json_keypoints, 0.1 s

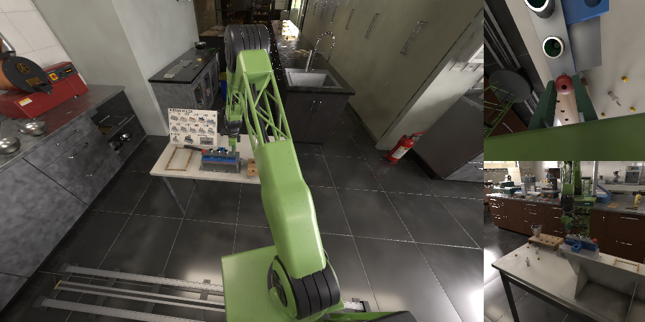R 844 72 175, 0 0 -100, 96 -29 0, 28. Base. Camera 19 179 938, 68 -13 -72, -19 -98 0
{"arm": {"points": [843.8, 71.6, 295.0, 820.7, 79.0, 175.1, 866.7, 65.1, 175.0]}, "base": [0.0, 0.0, 0.000]}

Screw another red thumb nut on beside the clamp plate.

{"arm": {"points": [842.3, 73.2, 289.0, 825.7, 77.9, 168.9, 859.8, 67.8, 169.0]}}
